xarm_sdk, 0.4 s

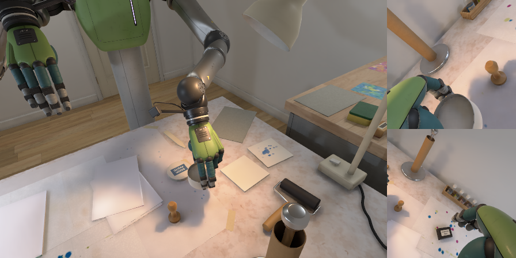R 594 -171 332, 0 0 -100, 99 17 0, 96, tips 15 -12 123, 21 106 124, 4 106 125, -13 107 122, -28 104 102. L 700 97 77, 1 -1 -100, -100 5 -1, 69, tips 15 -5 124, 24 -89 125, 7 -89 125, -10 -40 60, -21 -40 54. Camera 1101 -39 539, -77 24 -59, 34 94 -7
right.set_servo_cartesian([594.2, -171.1, 332.2, -180.0, -0.1, 99.8])
right.set_gripper_position(850)
right.move_thumb(14.9, -11.9, 123.1)
right.move_index(21.1, 105.6, 124.2)
right.move_middle(3.9, 106.2, 125.3)
right.move_ring(-12.6, 106.7, 121.6)
right.move_little(-28.2, 104.3, 102.2)
left.set_servo_cartesian([699.6, 97.0, 77.2, -179.6, -0.3, -92.9])
left.set_gripper_position(609)
left.move_thumb(15.1, -5.1, 124.4)
left.move_index(23.8, -88.9, 125.4)
left.move_middle(6.6, -88.8, 125.2)
left.move_ring(-9.7, -39.8, 59.7)
left.move_little(-21.2, -39.9, 53.9)

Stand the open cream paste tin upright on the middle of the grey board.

right.set_servo_cartesian([594.1, -170.9, 332.3, -180.0, 0.0, 99.8])
left.set_servo_cartesian([642.3, 148.7, 114.1, -180.0, -0.2, -88.4])
left.set_gripper_position(480)
left.move_thumb(16.1, -22.6, 123.9)
left.move_index(23.4, -80.0, 125.5)
left.move_middle(6.4, -79.4, 124.1)
left.move_ring(-9.7, -41.2, 56.9)
left.move_little(-21.3, -41.3, 51.4)
